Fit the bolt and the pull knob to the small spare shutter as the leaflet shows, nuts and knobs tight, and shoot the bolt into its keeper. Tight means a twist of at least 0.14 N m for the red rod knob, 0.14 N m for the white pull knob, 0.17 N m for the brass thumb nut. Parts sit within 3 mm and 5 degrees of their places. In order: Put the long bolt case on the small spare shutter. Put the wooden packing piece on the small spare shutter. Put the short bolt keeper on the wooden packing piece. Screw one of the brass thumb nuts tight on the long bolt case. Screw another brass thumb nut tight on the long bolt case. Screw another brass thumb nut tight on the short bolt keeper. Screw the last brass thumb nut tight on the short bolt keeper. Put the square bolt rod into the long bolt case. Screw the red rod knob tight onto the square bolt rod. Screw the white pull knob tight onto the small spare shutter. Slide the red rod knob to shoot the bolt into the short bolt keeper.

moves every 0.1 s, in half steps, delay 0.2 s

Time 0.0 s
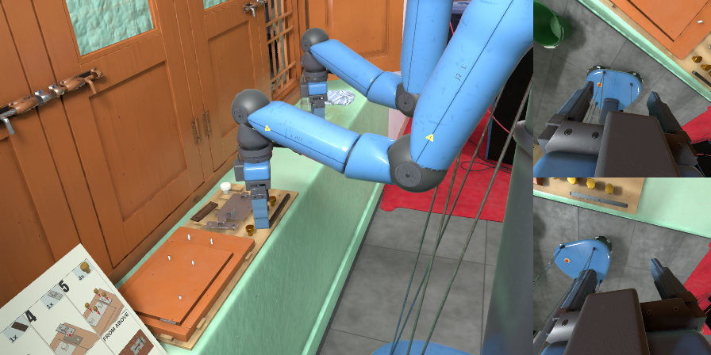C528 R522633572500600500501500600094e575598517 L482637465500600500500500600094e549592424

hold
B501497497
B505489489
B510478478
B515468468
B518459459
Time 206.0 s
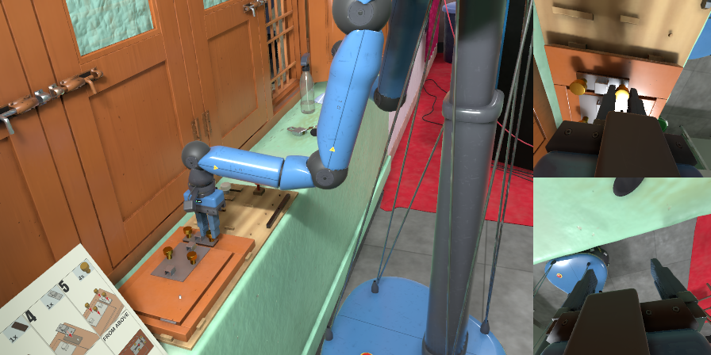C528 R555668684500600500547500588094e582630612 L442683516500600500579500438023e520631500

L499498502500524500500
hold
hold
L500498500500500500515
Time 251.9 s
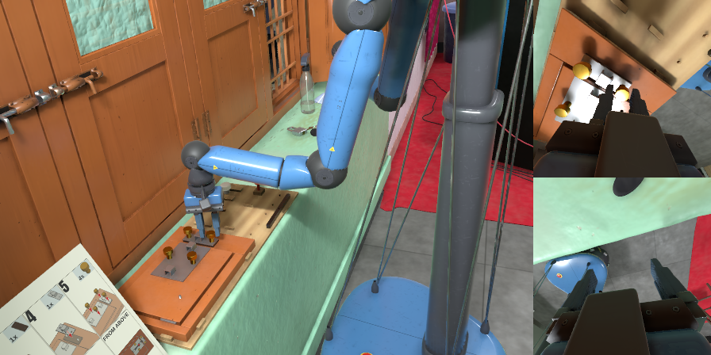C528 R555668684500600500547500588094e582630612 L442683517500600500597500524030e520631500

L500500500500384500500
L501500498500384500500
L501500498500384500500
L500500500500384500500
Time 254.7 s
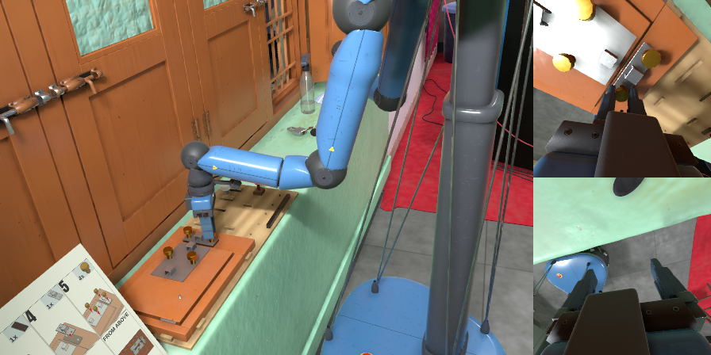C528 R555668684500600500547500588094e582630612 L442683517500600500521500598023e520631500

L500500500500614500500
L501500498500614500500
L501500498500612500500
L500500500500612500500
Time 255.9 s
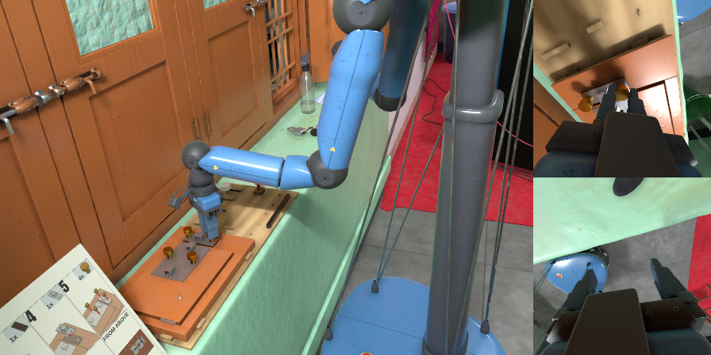C528 R555668684500600500547500588094e582630612 L442683516500600500548500412023e520631500

hold
L499500502500506500500
L499500502500512500500
hold
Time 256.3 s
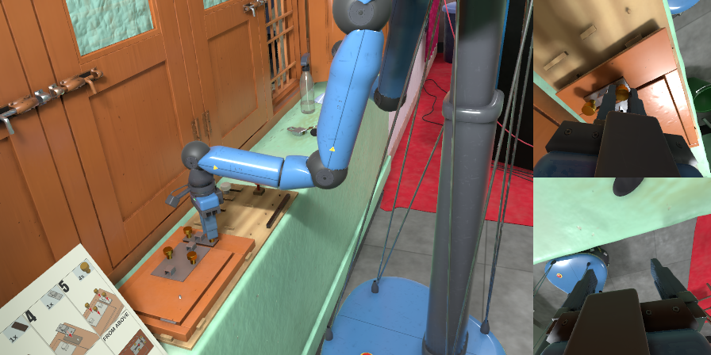C528 R555668684500600500547500588094e582630612 L442683516500600500544500410023e520631500

L497500501500504500500
hold
hold
L499500502501500503515
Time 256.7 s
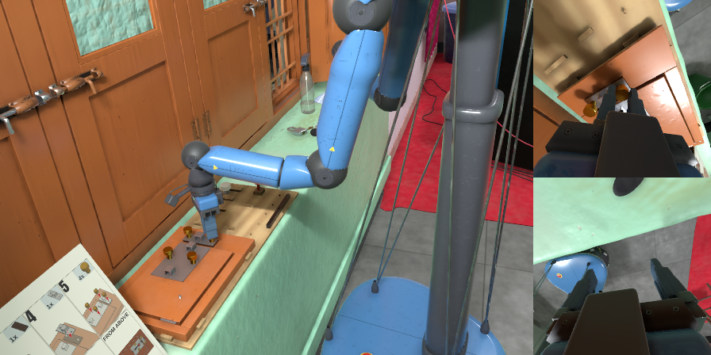C528 R555668684500600500547500588094e582630612 L442683516501600500539499408023e520631500

L499500502501500503507
L499500502500500500500
hold
hold
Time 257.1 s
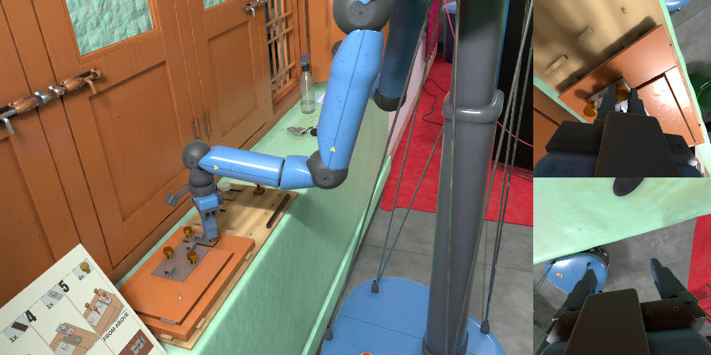C528 R555668684500600500547500588094e582630612 L442683516500600500539500408024e520631500

hold
L501500498500474500500
L501498498500428500500
L500498500500396500500
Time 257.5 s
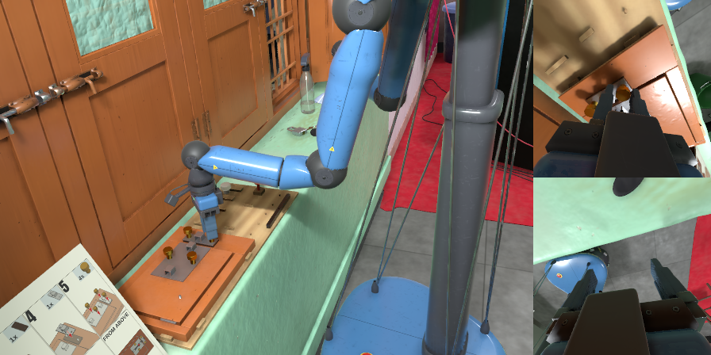C528 R555668684500600500547500588094e582630612 L442683517500600500541500409030e520631500

L500500500500386500500
L500500500500386500500
L500498500500386500500
L500498500500384500500
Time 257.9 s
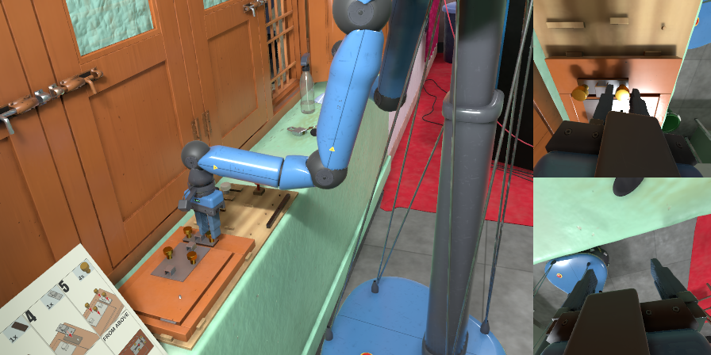C528 R555668684500600500547500588094e582630612 L442683517500600500593500463030e520631500

L500500500500384500500
L500500500500386500500
L503500499500386500500
L503500499500386500500
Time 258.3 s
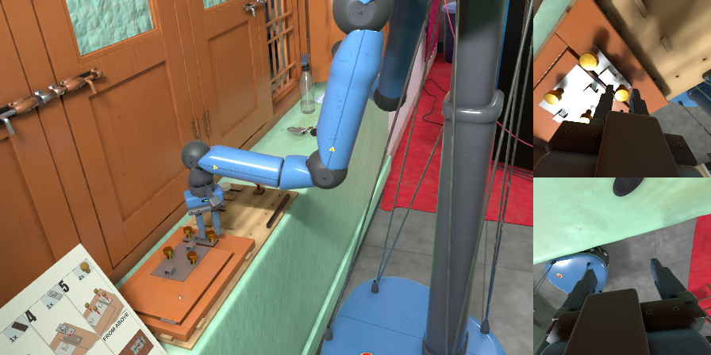C528 R555668684500600500547500588094e582630612 L442683517500600500588500548030e520631500

L500500500500386500500
L498498499500384500500
L500498500500386500500
L500500500500386500500
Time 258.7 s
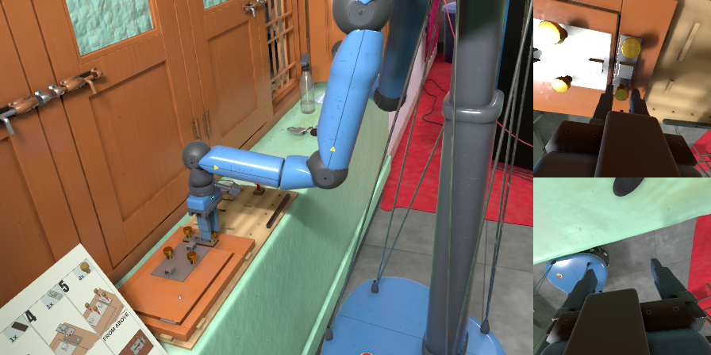C528 R555668684500600500547500588094e582630612 L442683517500600500520500598030e520631500

L500500500500386500500
L500498500500386500500
L500498500500384500500
L500500500500384500500
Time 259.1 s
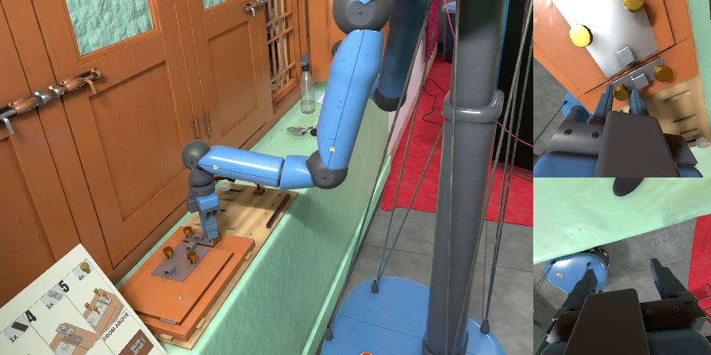C528 R555668684500600500547500588094e582630612 L442683517500600500437500578030e520631500

L500502500500386500500
L500502500500412500470
L500500500500458500500
hold
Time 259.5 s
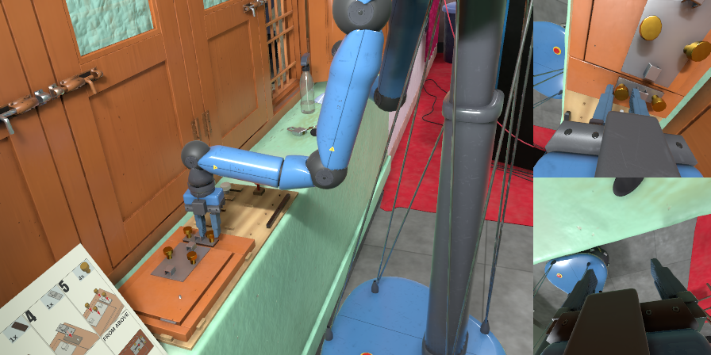C528 R555668684500600500547500588094e582630612 L442683517500600500400500504030e520631500

hold
L500500500
hold
L500500500499526502500
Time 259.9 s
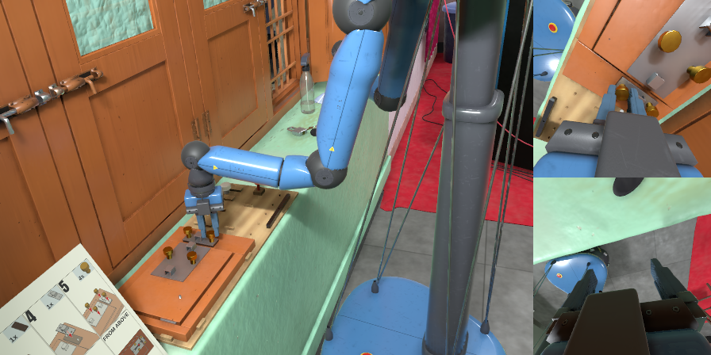C528 R555668684500600500547500588094e582630612 L442683517501600500400501494023e520631500

L500500500502572501500
L500500500500602500500
L501500498500612500500
L500500500500614500500
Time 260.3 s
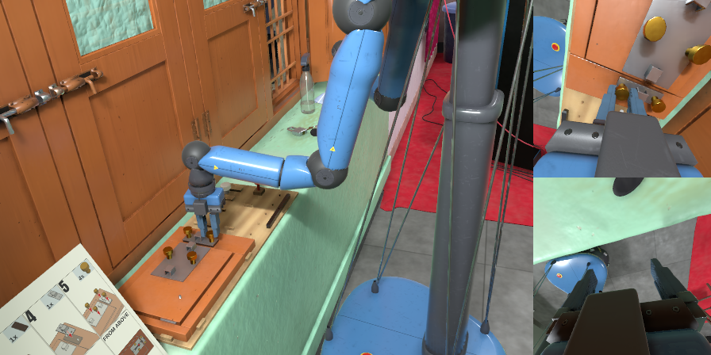C528 R555668684500600500547500588094e582630612 L442683517500600500408500538024e520631500

L500500500500614500500
L500500500500614500500
L500500500500612500500
L499500502500612500500
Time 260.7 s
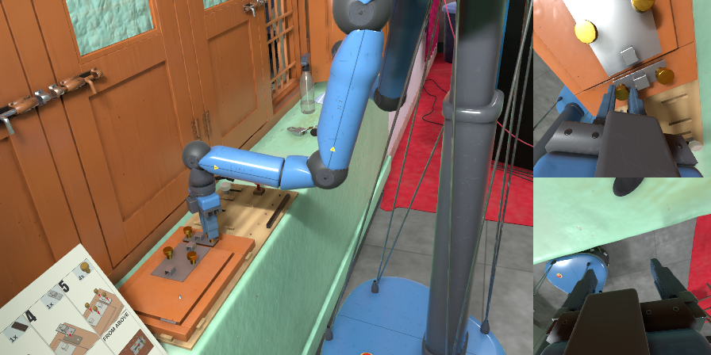C528 R555668684500600500547500588094e582630612 L442683517500600500469500595024e520631500

L499500502500614500500
L499500502500614500500
L499500502500614500500
L500500500500614500500
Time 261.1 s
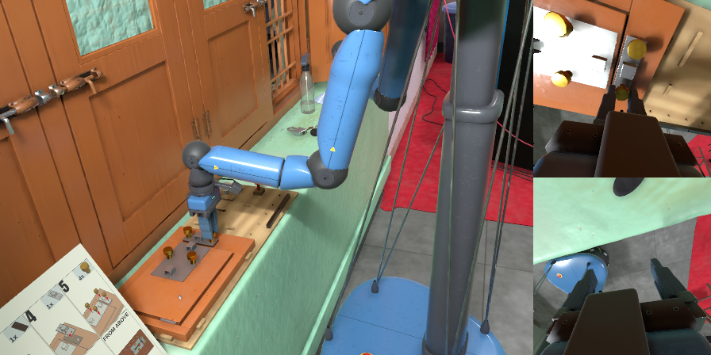C528 R555668684500600500547500588094e582630612 L442683516500600500551500586023e520631500

L502500501500614500500
L500502500500614500500
L500502500500612500500
L501502498500612500500
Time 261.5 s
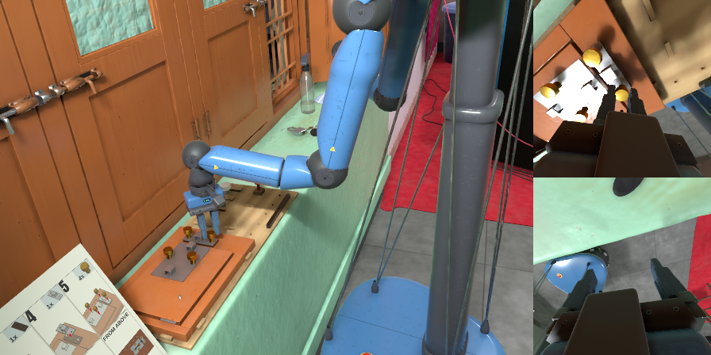C528 R555668684500600500547500588094e582630612 L442683517500600500598500518024e520631500

L500500500500614500500
L500500500500614500500
L500500500500614500500
L498500499500590500500
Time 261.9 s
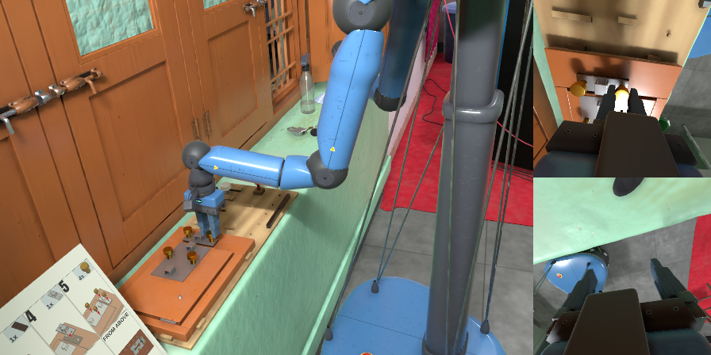C528 R555668684500600500547500588094e582630612 L442683517500600500578500438024e520631500

L500500500500548500500
L500500500500518500500
hold
hold
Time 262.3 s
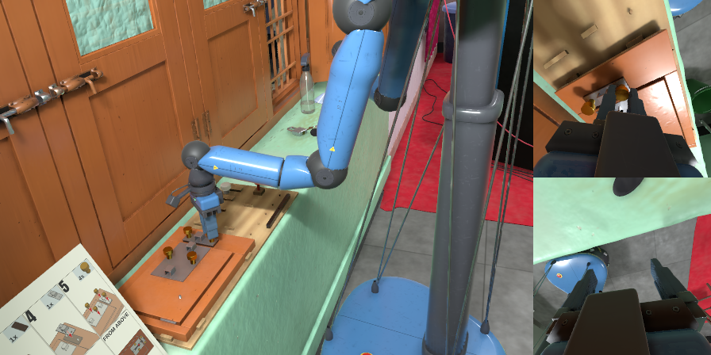C528 R555668684500600500547500588094e582630612 L442683516500600500545500411023e520631500

L500500500500508500500
L500500500500512500500
L500500500500508500500
hold
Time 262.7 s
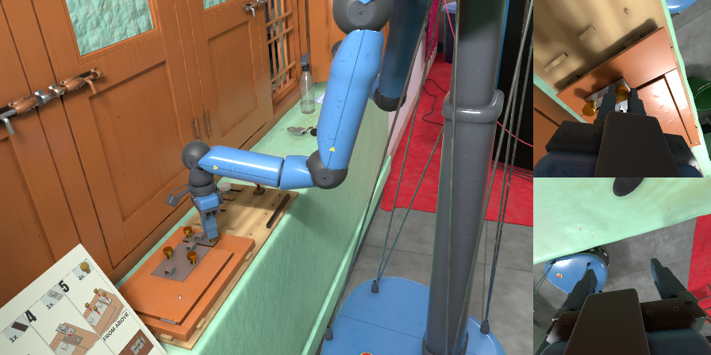C528 R555668684500600500547500588094e582630612 L442683516500600500540500409023e520631500

hold
L500500500500508500500
L500500500500514500500
hold
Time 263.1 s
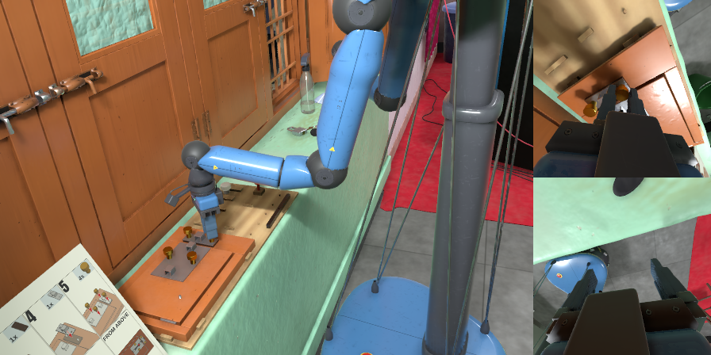C528 R555668684500600500547500588094e582630612 L442683516501600500537500407023e520631500

L500500500502504501500
hold
hold
L500500500500500500514
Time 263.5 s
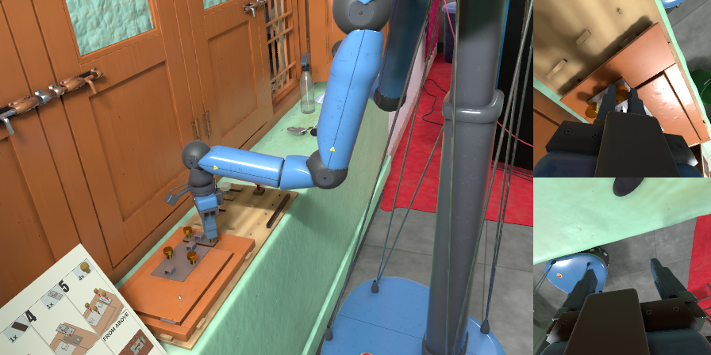C528 R555668684500600500547500588094e582630612 L442683516500600500533500406023e520631500

L500500500500500500509
hold
hold
hold
hold
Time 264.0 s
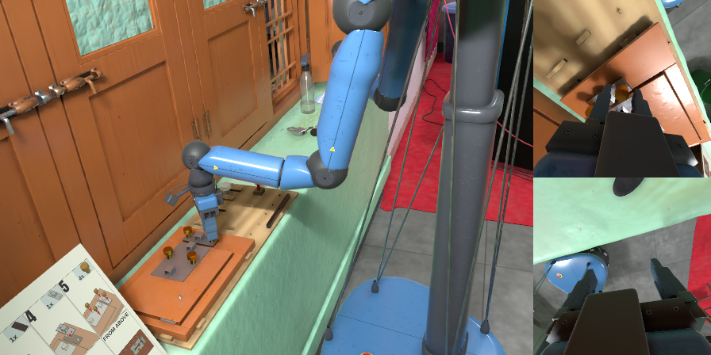C528 R555668684500600500547500588094e582630612 L442683516500600500533500406037e520631500

hold
hold
L500486500
L503474503500500500492
L517474516500496500500
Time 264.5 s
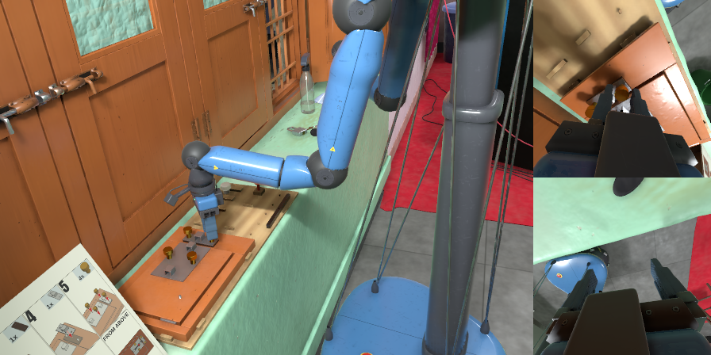C528 R555668684500600500547500588094e582630612 L442683516500600500533500406032e520631500

L536482533500490500500
L555492555500478500500
L572500571500468500500
L579504578500462500500
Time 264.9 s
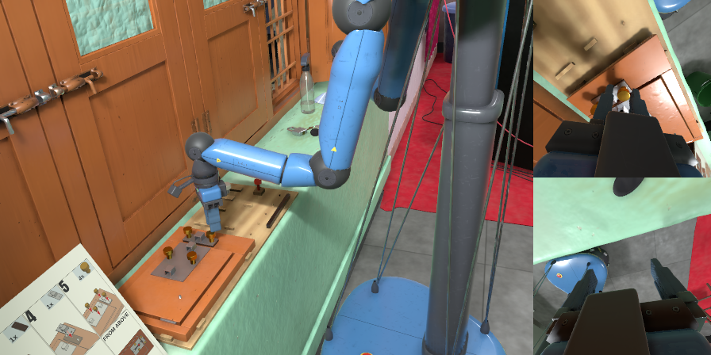C528 R555668684500600500547500588094e582630612 L448678522500600500539500408024e525632500

L581506579500458500500
L579508578501454498500
L578512580503454499500
L578516580503454499500
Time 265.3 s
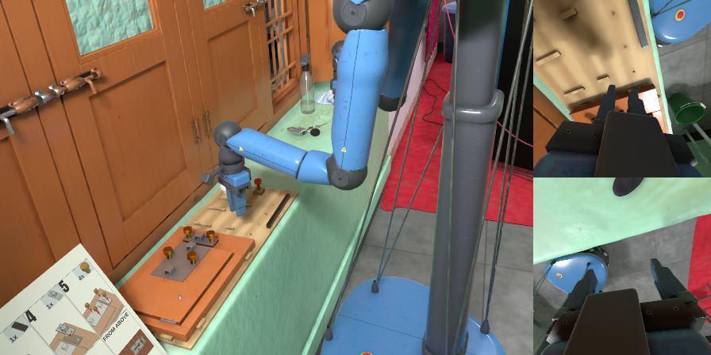C528 R555668684500600500547500588094e582630612 L465679539500600499564500423024e534633499

L576520579501456498500
L574526576500460500500
L568530569500466500500
L549534548503478499500
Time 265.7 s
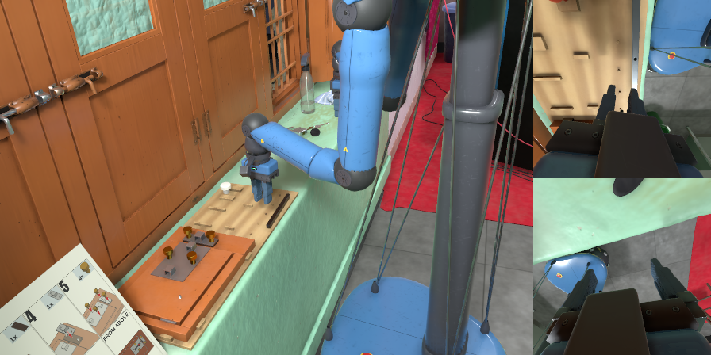C528 R555668684500600500547500588094e582630612 L482683556500600499586500449024e536633499

L525534526503488499500
L510522511501494498500
hold
hold
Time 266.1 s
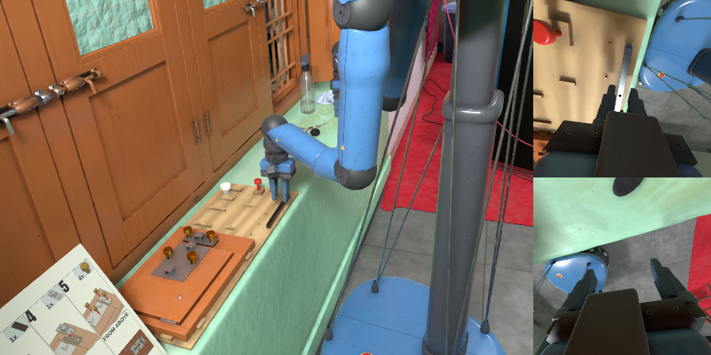C528 R555668684500600500547500588094e582630612 L491690565500600499593500463024e536633500

hold
L498512499
L497522501
L497522501
